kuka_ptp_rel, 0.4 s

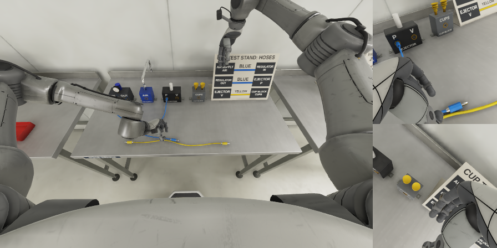R joints 84 44 -62 51 -96 94 -159, 726 -201 1166, -52 -2 -86, 86 4 -52, 43, tips 14 21 134, 25 80 135, 7 80 135, -11 81 131. L joints 76 57 -104 124 -155 41 -65, 470 105 906, -14 -37 -92, -98 17 9, 15, tips 16 -29 122, 17 -73 124, 6 -47 80, -11 -43 71. Torso joints 820. Base. Camera 129 -1 1506, 56 -1 -83, -2 -100 0

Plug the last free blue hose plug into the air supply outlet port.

R: PTP_REL {A1 0.03, A2 -0.03, A3 -0.01, A4 -0.09, A5 0.01, A6 0.01, A7 -0.05}
L: PTP_REL {A1 -0.63, A2 -0.82, A3 0.33, A4 -0.43, A5 -0.40, A6 0.47, A7 0.18}
L: GRIP(13.3)
L: SET_thumb({thumb_x 0.2, thumb_y -1.3, thumb_z 0.0})
L: SET_index({index_x 0.2, index_y 1.3, index_z 0.7})
